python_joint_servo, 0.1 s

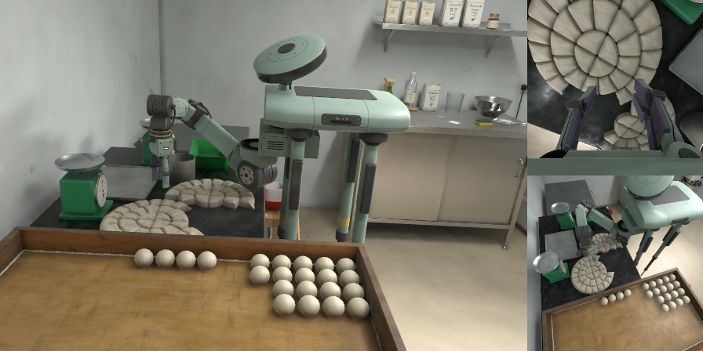R joints 43 111 -59 119 -56 105 54, 538 138 145, 1 -1 -100, 54 -84 1, 60. Torso joints 618. Base. Camera 216 1521 717, -1 -93 -36, -100 -1 6
arm.servo_j([0.747, 1.940, -1.028, 2.081, -0.973, 1.824, 0.945])
arm.gripper.move(0.060)
torso.move(0.618)
base.move(0.000, 0.000, 0.000)

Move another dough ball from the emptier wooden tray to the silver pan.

arm.servo_j([0.622, 1.949, -1.001, 2.125, -0.936, 1.804, 0.870])
arm.gripper.move(0.064)
